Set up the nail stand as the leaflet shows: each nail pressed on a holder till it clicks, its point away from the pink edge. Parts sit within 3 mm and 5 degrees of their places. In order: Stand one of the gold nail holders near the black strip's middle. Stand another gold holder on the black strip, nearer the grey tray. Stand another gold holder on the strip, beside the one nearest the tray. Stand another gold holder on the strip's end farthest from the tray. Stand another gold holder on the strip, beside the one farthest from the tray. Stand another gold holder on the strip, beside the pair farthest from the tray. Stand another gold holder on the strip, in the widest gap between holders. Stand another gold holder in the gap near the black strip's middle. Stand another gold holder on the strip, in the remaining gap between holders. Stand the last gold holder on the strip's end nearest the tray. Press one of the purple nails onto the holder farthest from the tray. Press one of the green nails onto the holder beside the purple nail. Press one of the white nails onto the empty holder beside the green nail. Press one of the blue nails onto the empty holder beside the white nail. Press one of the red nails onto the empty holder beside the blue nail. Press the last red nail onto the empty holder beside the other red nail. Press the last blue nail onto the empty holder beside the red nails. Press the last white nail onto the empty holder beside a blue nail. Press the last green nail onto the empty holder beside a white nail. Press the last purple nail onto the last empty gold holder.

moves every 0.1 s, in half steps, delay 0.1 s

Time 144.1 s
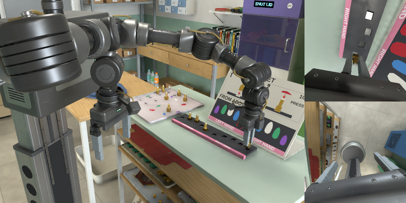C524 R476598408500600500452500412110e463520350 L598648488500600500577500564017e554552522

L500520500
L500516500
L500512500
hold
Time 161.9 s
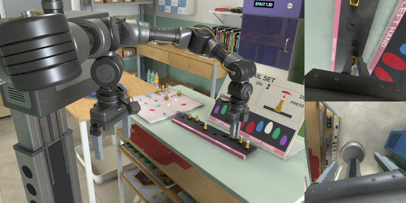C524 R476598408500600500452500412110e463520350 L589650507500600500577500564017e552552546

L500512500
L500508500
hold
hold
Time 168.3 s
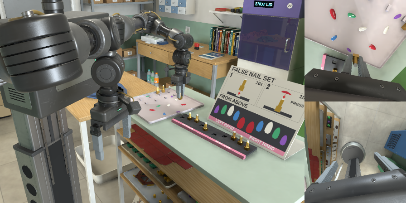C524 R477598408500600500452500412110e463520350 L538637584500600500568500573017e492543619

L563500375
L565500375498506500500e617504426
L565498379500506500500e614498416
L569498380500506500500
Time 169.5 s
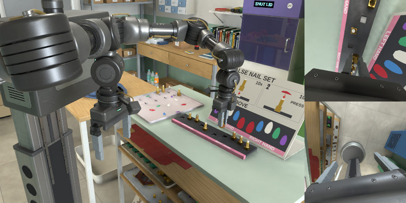C524 R477598408500600500452500412110e463519350 L579642515499600500576501565017e548546563

L509528489
hold
L500504502
hold
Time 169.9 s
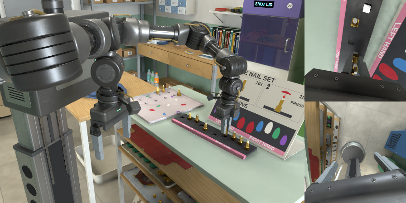C524 R477598408500600500452500412110e463520350 L581647513500600500577500564017e550550557

hold
hold
L500508500
L498516500
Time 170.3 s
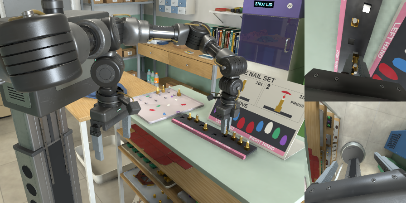C524 R476598408500600500452500412110e463520350 L581647513500600500577500564017e550550557

L498520500
L500520500
L500516500
L500512500
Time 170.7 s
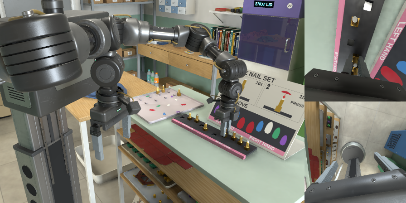C524 R476598408500600500452500412110e463520350 L581651513500600500577500564017e550552556

L498506500
hold
hold
L500502500500500500514
L500502500500500500511
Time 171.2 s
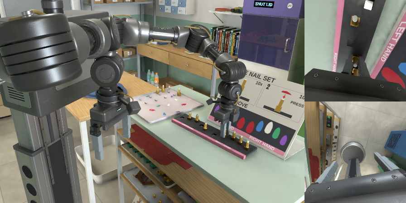C524 R476598408500600500452500412110e463520350 L581652513500600500577500564017e550553556

hold
hold
L500496500
L496482504
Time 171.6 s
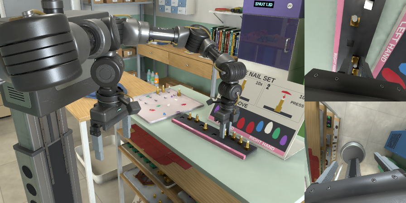C524 R477598408500600500452500412110e463520350 L581652513500600500577500564028e550553556

L489464511
L469446535500502500500
L446440563500504500506
L426454590500506502500
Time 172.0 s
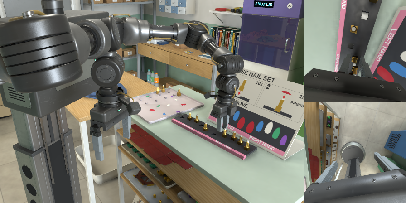C524 R477598408500600500452500412110e463520350 L577644517500600500577500563028e549550561

L414472605500508502500e440476615
L413488615500510502500
L415496617500510502500
L431500620500510500500
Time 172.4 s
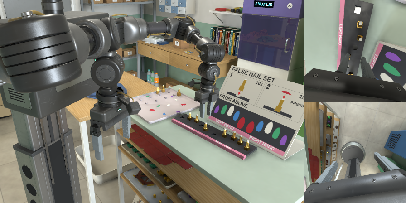C524 R476598408500600500452500412110e463520350 L560639538500600500581500559034e537545584

L442500627500510500500
L456500637500510500500
L465498639500510502500
L473498640502510502500
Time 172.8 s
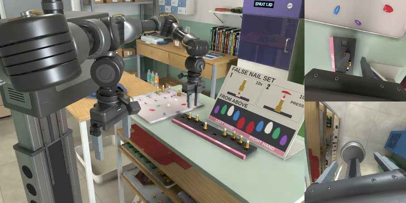C524 R476598408500600500452500412110e463520350 L550639565500600499585500553034e517545605

L478500639502510500500
L480502637500508500500
L480500639500508500500
Re502500500 L480500639502510500500e440498525
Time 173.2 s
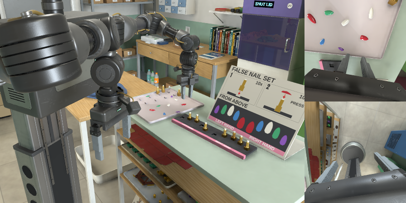C524 R476598408500600500452500412110e463520350 L546639593500600499588501547034e499543616

L482502637502510498500
L484504631500510498500
L483504625502510500500
L484504609502510500500
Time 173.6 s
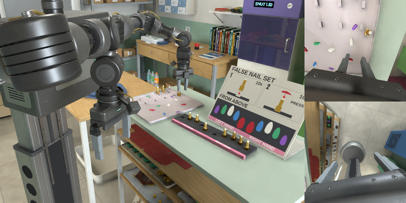C524 R476598408500600500452500412110e463520350 L542640621500600499591500541034e489542620

L486508585502508500500
L493510558502506500500
L497510534502504500500
L499508514
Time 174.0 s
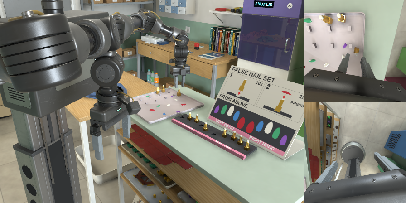C524 R476598408500600500452500412110e463520350 L540641637500600500593500536034e489541620

hold
hold
hold
L500516500500504500500
L502534498500506500500
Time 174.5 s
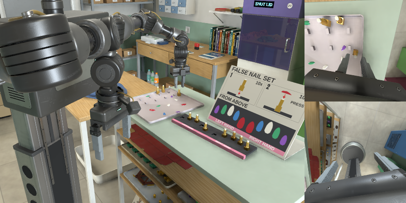C524 R476598408500600500452500412110e463520350 L540642638500600500593500536034e490542619

L502544498e517518491
L502544498e517516491
L500534500
L496522502
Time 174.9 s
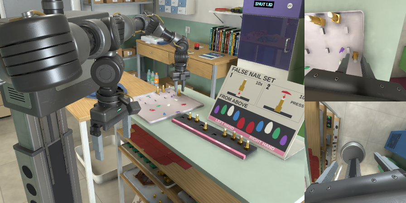C524 R477598408500600500452500412110e463520350 L540650638500600500594500533034e494544618

L498510500
hold
hold
L500498500500500500475
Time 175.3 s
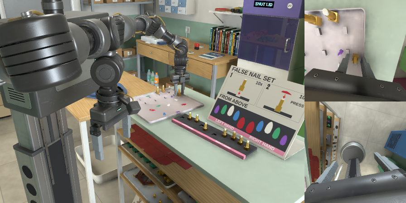C524 R476598408500600500452500412110e463520350 L540653638500600500594500533034e495545617

L500500500
hold
hold
hold
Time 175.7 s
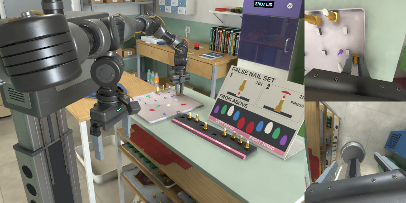C524 R476598408500600500452500412110e463520350 L540653638500600500594500533017e495545617

hold
L498482498
L499462490
L502440460498498500500
L505428426498496500500
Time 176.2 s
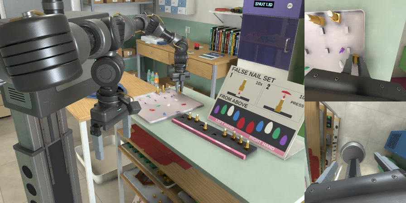C524 R477598408500600500452500412110e463520350 L540648636500600500594500533017e493544618

L507438394500494500500
L510458370500490500500e488502503
L510478360500490500500e512510499
L511490356498490500500e533510493
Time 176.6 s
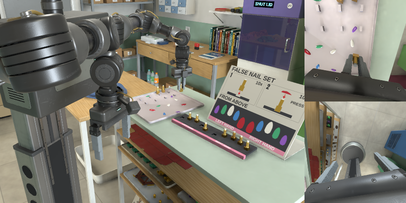C524 R476598408500600500452500412110e463520350 L541637615500600501592499538017e487542621

L511496356498490502500e552506483
L508498360498490502500e564506478
L511498356498490500500
L511500354498488500500
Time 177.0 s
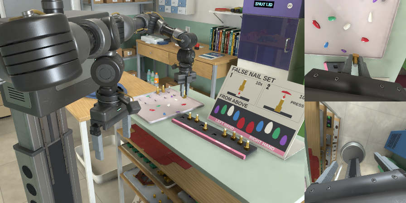C524 R476598408500600500452500412110e463520350 L543636586500600500589500545017e495543618

L517500355500488500500
L525502360500490502500
L538502363498490502500
L550500368498490500500
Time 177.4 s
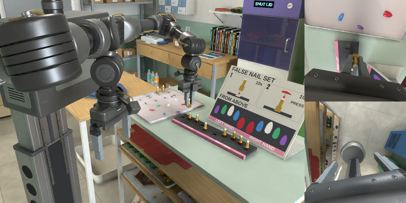C524 R476598408500600500452500412110e463520350 L547637558500600501586500551017e515544607

L564500373500490500500e608498393
L573500378500490500500
L577504384500490500500
L570514396500490500500
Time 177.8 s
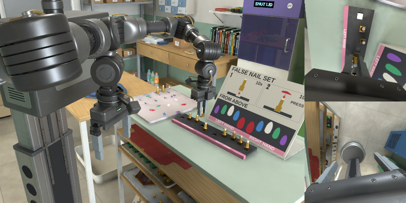C524 R476598408500600500452500412110e463520350 L560637532499600500582500558017e536544586

L555532421498490498500
L537546449498492498500
L518544476500494498500
L507532493500496498500
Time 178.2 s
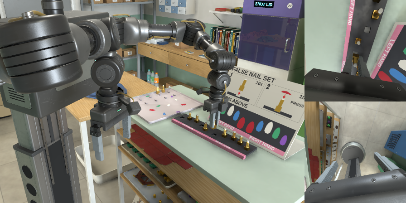C524 R477598408500600500452500412110e463520350 L570644517499600500578500563017e546548568

hold
L498506502500498500500
hold
L500500500
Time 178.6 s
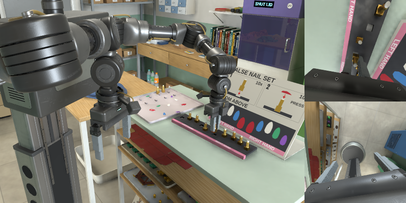C524 R476598408500600500452500412110e463520350 L570647517500600500577500564017e547551566

hold
hold
L500506500
L500514500
L500520500
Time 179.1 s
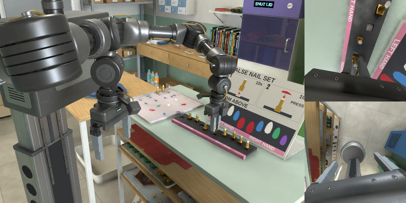C524 R476598408500600500452500412110e463520350 L570647517500600500577500564017e547551565

L500518500
L500516500
L500512500
hold
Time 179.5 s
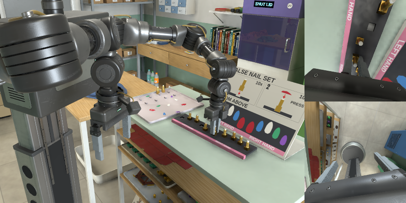C524 R477598408500600500452500412110e463520350 L570651517500600500577500564017e547553565

L500502500
hold
hold
L500500500500500500515
L500500500500500500511
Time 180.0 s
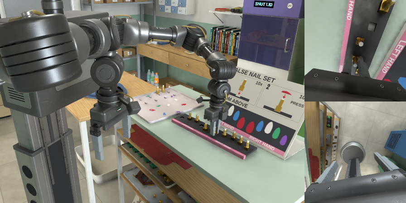C524 R476598408500600500452500412110e463520350 L570652517500600500577500564017e547554564

hold
hold
hold
hold
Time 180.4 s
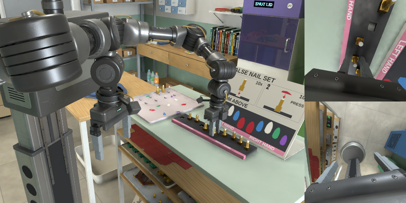C524 R476598408500600500452500412110e463520350 L570652517500600500577500564028e547554564

L498490502e500488504
L496474504e499478508
L484454521
L466440547500504500500
L445444575500506500506
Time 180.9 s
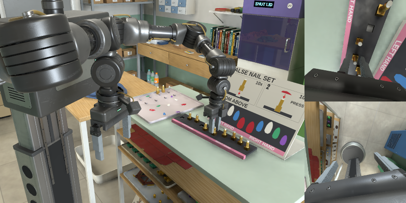C524 R477598408500600500452500412110e463520350 L569647518500600500577500564028e546550567

L429462596500508500500
L418482611500510502500
L417494615500512502500
L419498615500512500500
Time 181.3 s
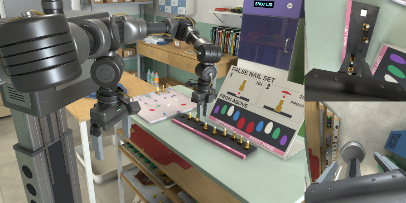C524 R476598408500600500452500412110e463520350 L556639536500600500580500560028e535546587

L424498614500510500500
L426500614500510502500
L429500620500510502500
L435502623500510500500e371490569
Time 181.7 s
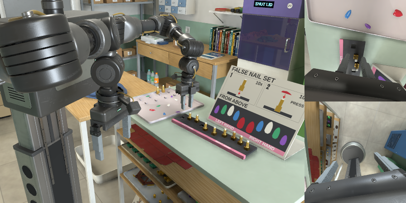C524 R476598408500600500452500412110e463520350 L541639560500600500585500553034e514544607

Re500500500 L443500625500510500500e370494559
L446500628502510500500e375496545
L452500628500510500500
L452504630502510500500
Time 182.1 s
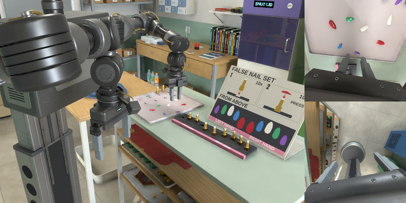C524 R476598408500600500452500412110e463520350 L529639585500600499588500547034e488542620

L454502628500512500500
L452500630502512500500e419486511
L452500630502510500500e431492506
L453502626500510500500
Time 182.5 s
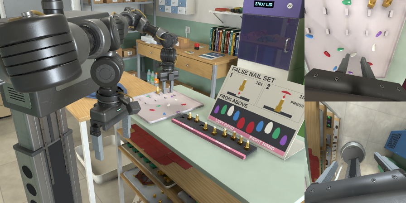C524 R476598408500600500452500412110e463520350 L520639612500600500592501540034e469539624

L453502620500510500500
L458502609502510500500
L468506588502510500500
L478510562502508498500
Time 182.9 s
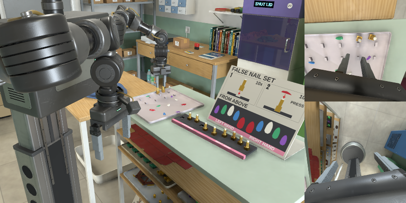C524 R476598408500600500452500412110e463520350 L511640636499600499594501534034e461537624

L486510539502506498500
L492508519
L497504508500502500500
hold
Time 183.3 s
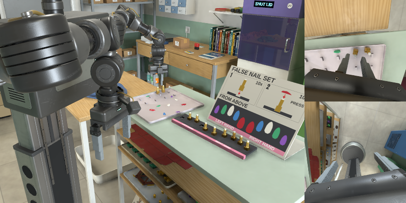C524 R476598408500600500452500412110e463520350 L507642646500600500596500529034e461537624

hold
hold
L500516500
L500534498500502500500
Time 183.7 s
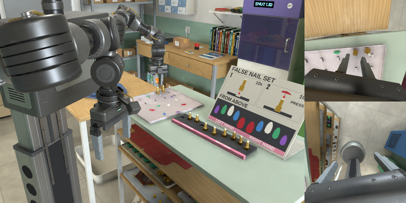C524 R476598408500600500452500412110e463520350 L507642646500600500596500529034e461537624

L502546498
L504544500e514532501
L502534500
L500522498
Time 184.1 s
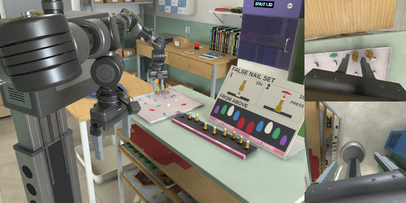C524 R477598408500600500452500412110e463520350 L508651646500600499596500528034e464542624

hold
L500502500
hold
L500500500500500500475
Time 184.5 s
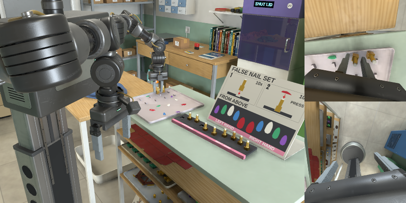C524 R476598408500600500452500412110e463520350 L507653646500600500596500528034e465544624

hold
hold
hold
hold
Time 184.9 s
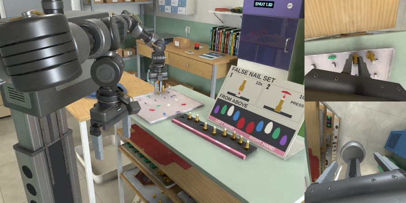C524 R476598408500600500452500412110e463520350 L508653646500600500596500528017e465544624

L500500500
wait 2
L500484500
L503464494
L513442469500498500500
L526428438500494500500
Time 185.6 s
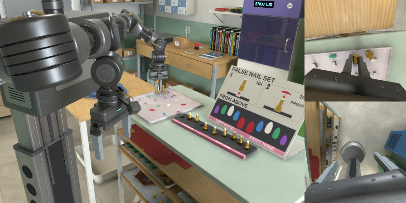C524 R477598408500600500452500412110e463520350 L508650646500600500596500528017e464542624

L538438407500492500500
L548458388500490502500e512492501
L553478378500488502500e534510499
L557490377498488502500e548516500
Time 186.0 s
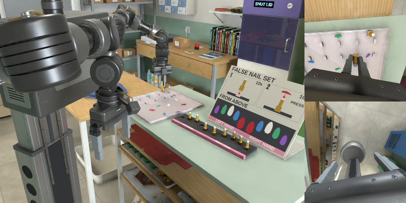C524 R476598408500600500452500412110e463520350 L514638629500600501594500533017e463537624

L555498374498488500500
L555500374498488500500
L551502374500488500500
L554502372500488500500
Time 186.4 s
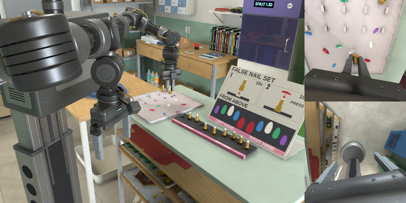C524 R477598408500600500452500412110e463520350 L525637604500600500591500541017e475540623

L555500374500488500500
L555500376498488500500
L559498377498488500500
L561498381498488500500
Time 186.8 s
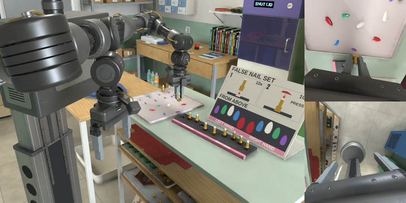C524 R477598408500600500452500412110e463520350 L536637578500600500587500549017e497542617

L565498381500488500500
L567502383500488500500e616508416
L568506390500488500500e604506411
L565512399500488500500e590506412
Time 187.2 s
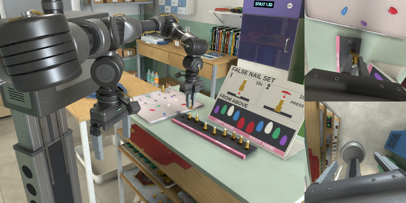C524 R476598408500600500452500412110e463520350 L549637554500600500583500556017e521545602

L545530428500490500500e562514431
L526546458498490498500
L512546483498492498500
L504530496
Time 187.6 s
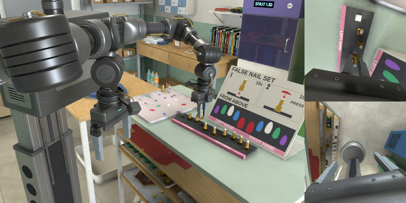C524 R477598407500600500452500412110e463520350 L559643538500600500578500562017e535547587

L500514500500498500500
hold
L498500500
hold
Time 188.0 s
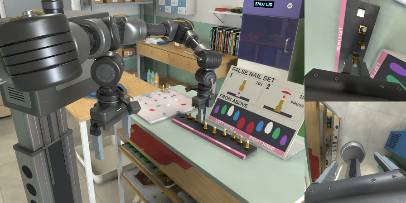C524 R476598408500600500452500412110e463520350 L559647538500600500577500564017e536549586

hold
L500500502
hold
L500500502
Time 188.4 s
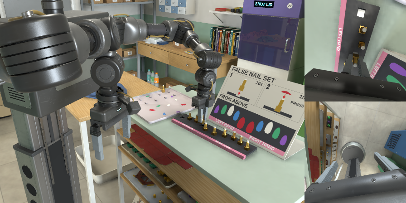C524 R476598408500600500452500412110e463520350 L559647538500600500577500564017e536549586

hold
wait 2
L500508500
L500516500500498500500
L500520498
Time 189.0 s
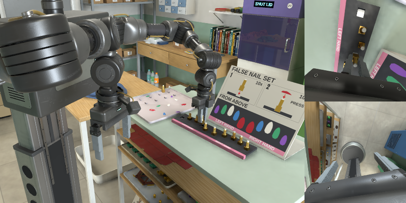C524 R476598408500600500452500412110e463520350 L559648538500600500577500564017e535550586

L500518498
L500516500
L500512500
hold
